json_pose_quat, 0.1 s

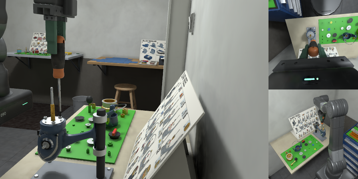R 483 -255 327, -4 1 -100, -2 100 1, 31. Base. Camera 747 -768 373, -13 96 -25, 99 15 5
{"arm": {"position": [0.483, -0.255, 0.327], "rotation": [0.018, 0.010, -1.000, -0.003], "gripper": 0.031}, "base": [0.000, 0.000, 0.000]}

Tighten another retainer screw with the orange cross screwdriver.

{"arm": {"position": [0.483, -0.257, 0.331], "rotation": [0.018, 0.222, -0.975, 0.000], "gripper": 0.001}}
